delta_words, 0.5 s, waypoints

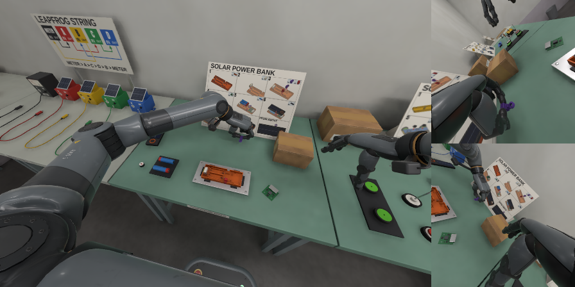R 346 350 241, 0 100 0, -13 0 99, 96, tips 17 -13 122, 29 106 123, 6 107 125, -18 107 121. L 118 483 479, 16 98 12, -98 15 12, 1, tips 17 -32 107, 25 -56 109, 6 -45 64, -13 -42 57. Base. Camera 533, 0 74 68, 100 0 0

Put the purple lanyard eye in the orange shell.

R right 0t500500500 L left 18 up 1 near 39 tipnear 1 cw 33 tipleft 1 close 1t501496498i500504498m500501501r500501500 B500500500
